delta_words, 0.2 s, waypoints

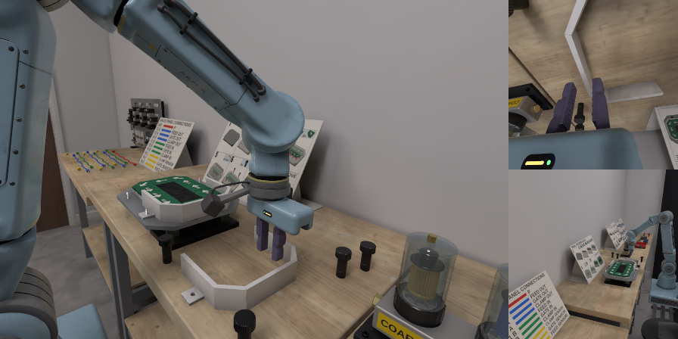R 22 229 388, -2 100 0, -65 -1 76, 24. Base. Camera 315, 1 26 97, 100 -2 0

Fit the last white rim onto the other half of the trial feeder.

R right 6 down 16 near 9 tipnear 1 tipright 1 B500499500
